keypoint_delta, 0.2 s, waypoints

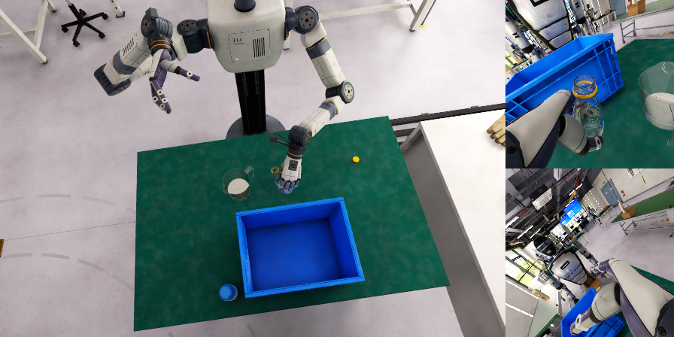R -238 678 525, 75 24 -62, -64 4 -77, 96, tips 15 -12 123, 21 106 124, 4 106 125, -13 107 122, -28 104 102. L 54 1201 447, -25 96 -11, 8 13 99, 47, tips 17 -14 125, 21 -75 126, 3 -78 125, -13 -74 121, -28 -69 109. Camera 1350, -5 92 39, 100 6 0

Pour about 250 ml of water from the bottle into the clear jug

R500500500 L544514520465488482480493510t501466491i499520495m501512497r501504499l500500500
